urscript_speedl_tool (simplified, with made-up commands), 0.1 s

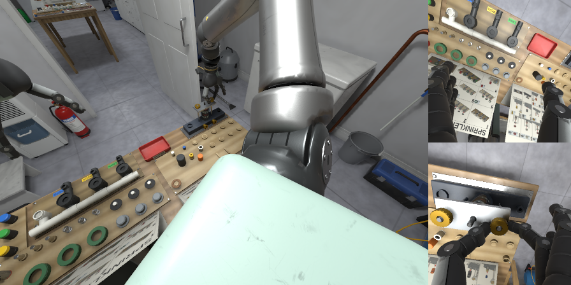R -13 483 660, 0 100 0, 61 0 79, 21, tips 0 -21 144, 23 79 145, 0 18 146, -23 81 144. L -387 258 250, 0 100 0, 54 0 84, 126, tips 0 76 145, 23 -74 147, 0 -74 147, -23 -74 147. Camera 621, 0 79 62, 100 0 0

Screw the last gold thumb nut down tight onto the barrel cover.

right: speedl(in_tool([0.001, -0.001, -0.005, 0.01, 0.00, 0.18]), a=5)
right: rq_move(243)
right: set_thumb([0.000, 0.000, 0.000])
right: set_index([0.000, 0.000, 0.000])
right: set_middle([0.000, 0.000, 0.000])
right: set_ring([0.000, 0.000, 0.000])
left: speedl(in_tool([0.000, 0.000, 0.000, 0.00, 0.00, 0.00]), a=5)
left: rq_move(0)
left: set_thumb([0.000, 0.000, 0.000])
left: set_index([0.000, 0.000, 0.000])
left: set_middle([0.000, 0.000, 0.000])
left: set_ring([0.000, 0.000, 0.000])
